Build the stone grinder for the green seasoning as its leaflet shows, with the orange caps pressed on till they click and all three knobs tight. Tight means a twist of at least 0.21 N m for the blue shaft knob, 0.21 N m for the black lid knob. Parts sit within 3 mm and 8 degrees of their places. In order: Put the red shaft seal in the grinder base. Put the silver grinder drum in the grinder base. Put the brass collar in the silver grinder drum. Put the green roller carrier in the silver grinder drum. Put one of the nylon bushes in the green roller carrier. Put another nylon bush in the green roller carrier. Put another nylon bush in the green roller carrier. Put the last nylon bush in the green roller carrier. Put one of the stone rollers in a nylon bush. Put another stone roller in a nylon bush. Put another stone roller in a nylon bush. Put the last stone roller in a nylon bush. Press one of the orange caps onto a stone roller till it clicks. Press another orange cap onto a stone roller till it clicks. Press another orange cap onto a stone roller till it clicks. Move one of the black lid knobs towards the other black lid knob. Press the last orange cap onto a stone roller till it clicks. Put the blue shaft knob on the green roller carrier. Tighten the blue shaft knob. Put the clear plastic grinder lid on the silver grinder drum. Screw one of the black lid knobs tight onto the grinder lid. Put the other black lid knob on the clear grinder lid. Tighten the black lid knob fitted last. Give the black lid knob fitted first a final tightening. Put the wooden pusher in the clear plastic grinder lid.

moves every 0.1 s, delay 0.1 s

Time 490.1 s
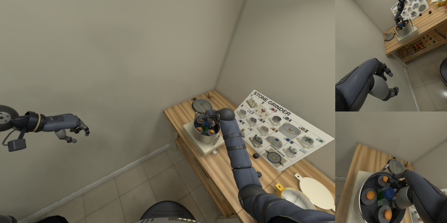C549 R561657363500600500498500600010t497529625i533564626m507544570r490541563l478541557e574629264 L410615314501600500424500435018t515477624i515429625m506457574r490459566l479461560e363545231 E500549

Rt510513499i493487497m500500501l501500501
Rt512509500i494492498
Rt511508499
Rt512507499i494493497r500500501
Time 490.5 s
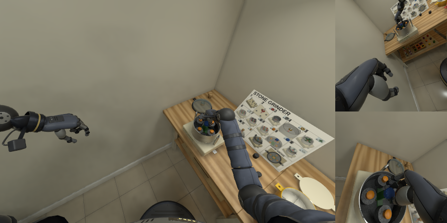C549 R561657363500600500498500600005t500532625i530560626m507544571r490541563l479541558e574629264 L410615315501600500424500435018t515477624i515429625m506457574r490459566l479461560e363545231 E500549

Rt512508498i493493497
R500500500t513509497i493493496m500500501
Rt513510497i493492496
Rt513511497i494491497
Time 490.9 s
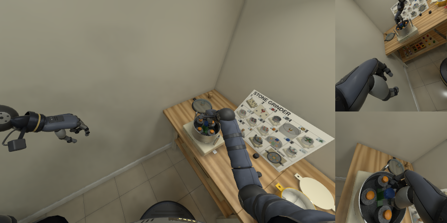C549 R561657363500600500498500600011t506528625i524564625m507544571r490541564l479541558e574629263 L410615314501600500424500435018t515477624i515429625m506457574r490459566l479461560e363545230 E500549

Rt511512497i494490497
Rt510513497
Rt504499500i497502500
Rt502496499i499505500
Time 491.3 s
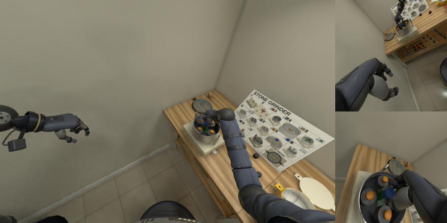C549 R561657363500600500498500600014t514526625i516566626m507544572r490541564l479541558e574629263 L410615314501600500424500435018t515477624i515429625m506457574r490459566l479461560e363545230 E500549

Rt500495499i499505500
Rt495497500i504503500
Rt489501500i511499500
Rt484506500i516495500
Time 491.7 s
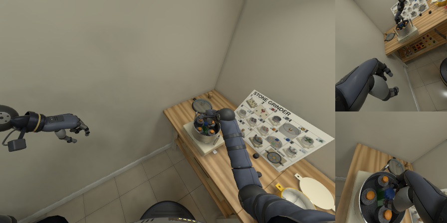C549 R561657363500600500498500600022t514521624i516572626m507544572r490541564l479541558e574629264 L410615315501600500424500435018t515477624i515429625m506457574r490459566l479461560e363545231 E500549

Rt485509500i514492500
Rt493509500i506491499
Rt503511499i498489498
Rt509513499i493488497
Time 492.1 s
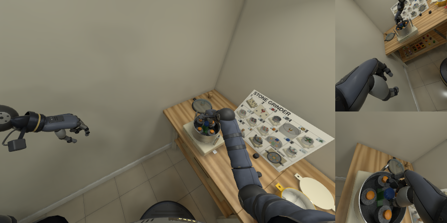C549 R561657363500600500498500600008t497530625i533562625m507544572r490541564l479541558e574629264 L410615314501600500424500435018t515477624i515429625m506457574r490459566l479461560e363545231 E500549

Rt512509500i494491498
hold
Rt511507499i494493497
Rt511508498i493493497
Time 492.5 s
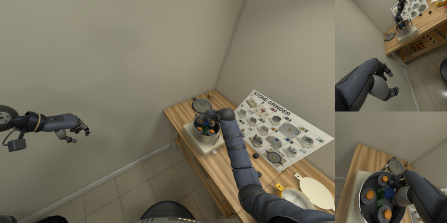C549 R561657363500600500498500600005t500532625i530559625m507544572r490541564l479541558e574629264 L410615315501600500424500435018t515477624i515429625m506457574r490459566l479461560e363545231 E500549

Rt513508498i493493497
Rt513509498i493492497
Rt513511497i494492497
Rt512512496i494491496
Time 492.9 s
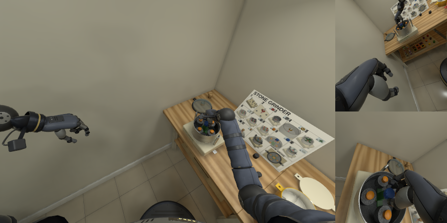C549 R561657363500600500498500600011t506528625i524564626m507544572r490541564l479541558e574629264 L410615314501600500424500435018t515477624i515429625m506457574r490459566l479461560e363545230 E500549

Rt510513496i495489496
Rt504499500i495502500
Rt502497500i498503500
Rt501495500i499505500
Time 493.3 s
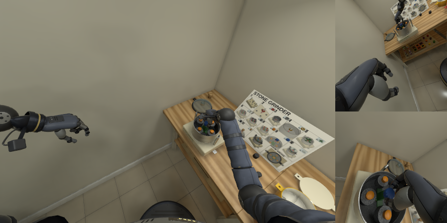C549 R561657363500600500498500600015t514526625i515567625m507544572r490541564l479541558e574629263 L410615314501600500424500435018t515477624i515429625m506457574r490459566l479461560e363545230 E500549

Rt498496500i502504500
Rt492499500i509501500
Rt485504500i514497500
Rt484508500i515493500
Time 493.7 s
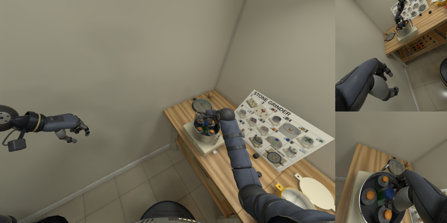C549 R561657363500600500498500600021t509521625i521571626m507544572r490541564l479541558e574629264 L410615314501600500424500435018t515477624i515429625m506457574r490459566l479461560e363545231 E500549

Rt490509500i510492500
Rt500510499i502490499
Rt508513499i495488498
Rt510513499i492487497
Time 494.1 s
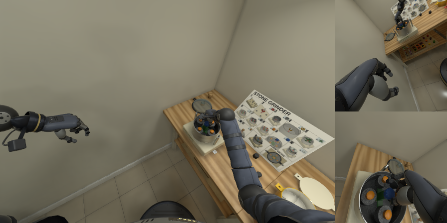C549 R561657363500600500498500600006t498531625i532560625m507544572r490541564l479541558e574629264 L410615315501600500424500435018t515477624i515429625m506457574r490459566l479461560e363545231 E500549

Rt511508500i494492498
Rt511508499i494493497
Rt512508499i494493497
Rt512509498i493493497
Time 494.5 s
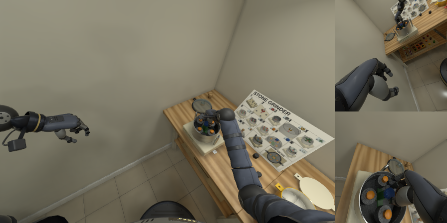C549 R561657363500600500498500600006t501530625i529560626m507544572r490541564l479541558e574629264 L410615315501600500424500435018t515477624i515429625m506457574r490459566l479461560e363545231 E500549

Rt513510497i493493496
R500500500t513511497i493492497
Rt512512496i494491496
Rt510513497i495490497
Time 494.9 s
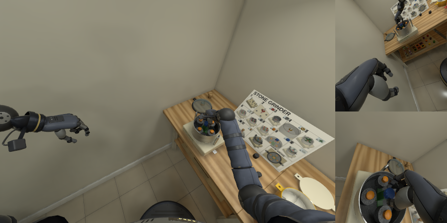C549 R561657363500600500498500600013t508527625i522565626m507544572r490541564l479541558e574629264 L410615314501600500424500435018t515477624i515429625m506457574r490459566l479461560e363545230 E500549

Rt509514496
Rt503499499i498502500
Rt501496499i499505500
Rt500496500i500505500
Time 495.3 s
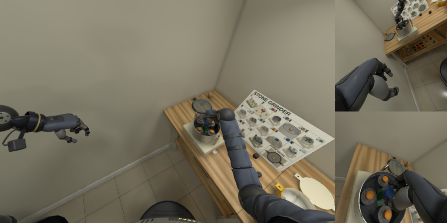C549 R561657363500600500498500600015t515525625i515567626m507544572r490541564l479541558e574629263 L410615314501600500424500435018t515477624i515429625m506457574r490459566l479461560e363545230 E500549

Rt494498500i505503500
Rt488501500i512499500
Rt484506500i516494500
Rt486508500i513492500
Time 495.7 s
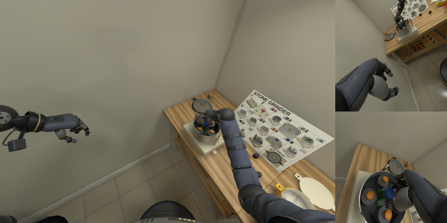C549 R561657363500600500498500600021t509522624i521571626m507544572r490541564l479541558e574629264 L410615315501600500424500435018t515477624i515429625m506457574r490459566l479461560e363545231 E500549

Rt495510500i505491499
Rt504512499i496489498
Rt510513499i492487497
R500500500t512509500i494491498
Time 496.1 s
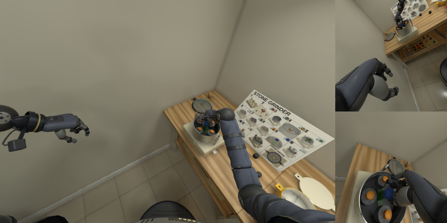C549 R561657363500600500498500600006t498531624i532560625m507544572r490541564l479541558e574629264 L410615315501600500424500435018t515477624i515429625m506457574r490459566l479461560e363545231 E500549

Ri495493498
Rt512508499i495493497
Rt512508498i494493497
Rt513509498i493493497
